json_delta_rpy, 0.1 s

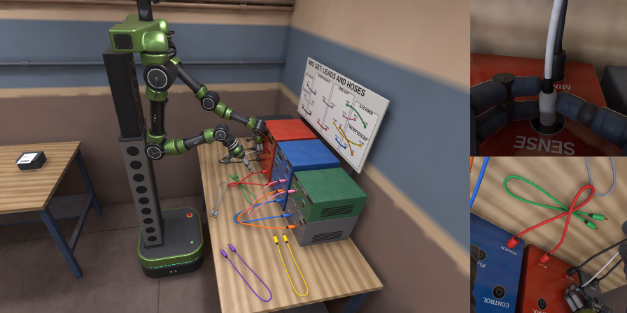R 437 -281 261, 22 22 -95, -71 70 0, 126, tips 0 -75 146, 12 74 147, -12 74 147. L 662 44 114, 14 -10 -98, 6 99 -10, 8, tips 0 13 128, 12 -12 131, -12 -12 131. Base. Camera 155 -1332 1061, 20 80 -56, 98 -21 4

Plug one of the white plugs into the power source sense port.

{"left": {"grip": 0.10, "thumb": {"thumb_x": 0.0, "thumb_y": 2.0, "thumb_z": 0.3}, "index": {"index_x": 0.0, "index_y": -1.5, "index_z": 0.3}, "middle": {"middle_x": 0.0, "middle_y": -1.5, "middle_z": 0.3}}}
